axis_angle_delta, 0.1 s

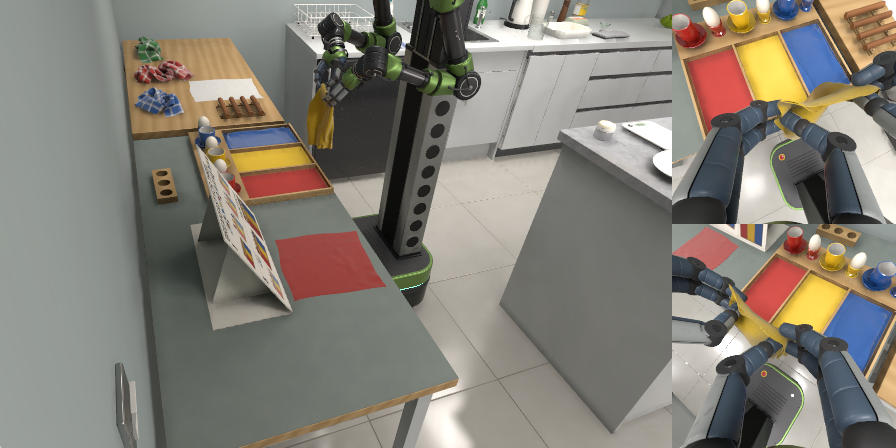R 325 0 1062, 55 44 -71, 62 -78 0, 0, tips 0 -7 146, 12 3 147, -12 5 148. L 332 89 1045, 57 -29 -77, -46 -89 0, 0, tips 0 4 141, 12 -6 144, -12 -8 145. Base. Camera 925 1543 1685, -34 -73 -60, -93 36 8

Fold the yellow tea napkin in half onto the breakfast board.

right position: -0.4 -0.1 -0.1; rotation: 0.78 -0.31 -0.54 0.1; gripper: 0.1; thumb: 0.0 2.8 -1.7; index: 0.0 -2.0 -1.1; middle: 0.0 -2.4 -1.4
left position: -0.2 0.1 -0.3; rotation: 0.36 0.53 -0.77 0.2; thumb: 0.0 -1.4 -0.8; index: 0.0 1.2 -0.6; middle: 0.0 1.4 -0.7
base: 0.0 0.0 0.0
